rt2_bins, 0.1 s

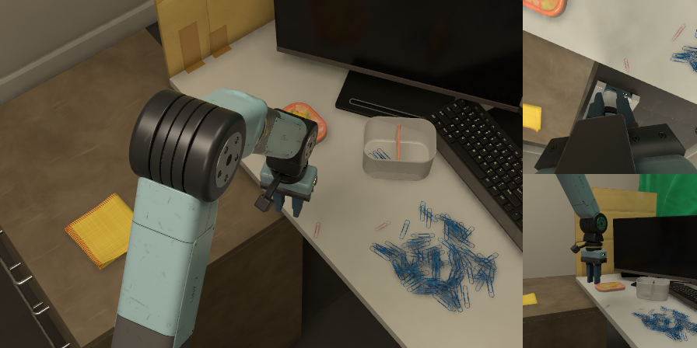R 640 265 859, 0 0 -100, 56 -83 0, 25. Camera 123 -431 2281, 30 46 -83, 81 -59 -3

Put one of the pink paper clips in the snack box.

0 138 122 118 128 128 136 188
